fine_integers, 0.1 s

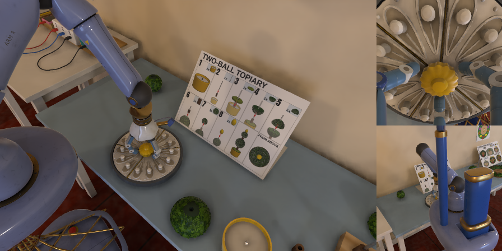R 440 -17 43, 0 1 -100, -79 -62 -1, 63, tips 0 -40 146, 35 20 147, -34 20 146. Base. Camera 209 -509 743, 44 52 -74, 79 -62 4
43954,-1711,4259,-28171,13710,27,6318,0,-4002,14642,3453,1970,14657,-3356,1986,14618,0,0,0

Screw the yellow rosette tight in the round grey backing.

43956,-1704,4336,-30658,6489,60,6335,0,-4050,14631,3423,1948,14651,-3366,1991,14612,-2,5,1
